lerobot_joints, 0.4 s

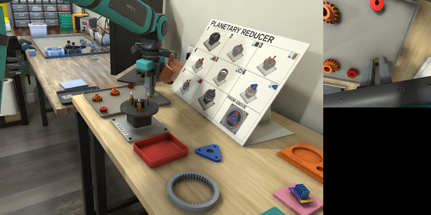R joints -40 12 100 0 68 96, 596 442 26, 0 0 -100, 83 55 0, 11. Camera 255 -378 394, 39 81 -43, 91 -41 5
{"j1.pos": -39.5, "j2.pos": 11.7, "j3.pos": 100.0, "j4.pos": 0.1, "j5.pos": 68.2, "j6.pos": 95.8, "grip.pos": 10}

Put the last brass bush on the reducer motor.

{"j1.pos": -39.5, "j2.pos": 10.7, "j3.pos": 96.7, "j4.pos": 0.1, "j5.pos": 72.5, "j6.pos": 95.8, "grip.pos": 0}
